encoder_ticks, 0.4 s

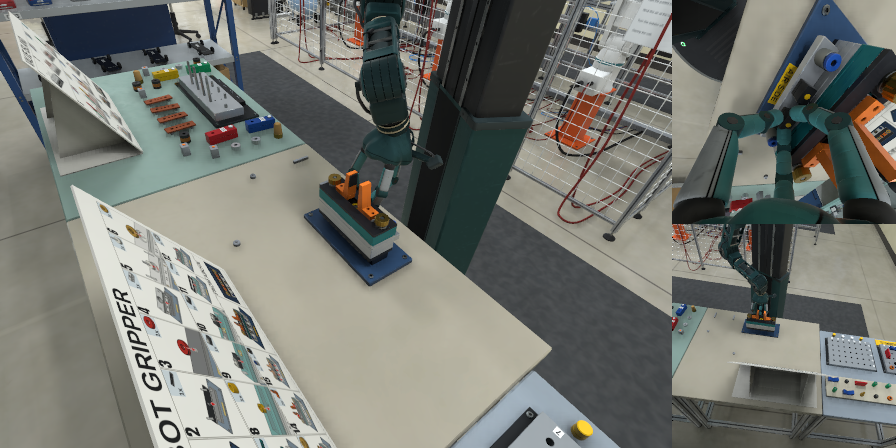R joints -78 -35 119 18 -98 51, 96 87 76, 25 14 -96, 85 44 29, 13, tips 0 -10 149, 15 8 152, -15 9 152. Torso joints 844. Base. Camera 267 658 551, -13 -72 -68, -99 15 4
1159,1646,3406,2255,928,2625,13,0,-10,149,15,8,152,-15,9,152,844,0,0,2048

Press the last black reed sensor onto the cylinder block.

1162,1648,3398,2254,930,2620,0,0,-9,149,4,2,146,-3,2,147,844,0,0,2048
